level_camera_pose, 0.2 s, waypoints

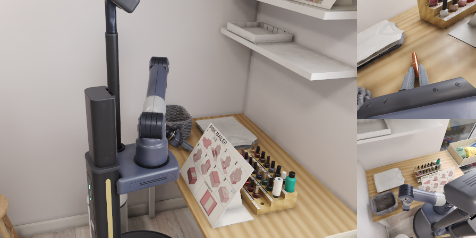R 111 1009 1717, 82 57 -2, -3 0 -100, 14. Base. Camera 1034, 2 44 90, 100 -4 0
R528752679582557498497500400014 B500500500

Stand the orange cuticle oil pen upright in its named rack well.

R528746679582557497497500400009
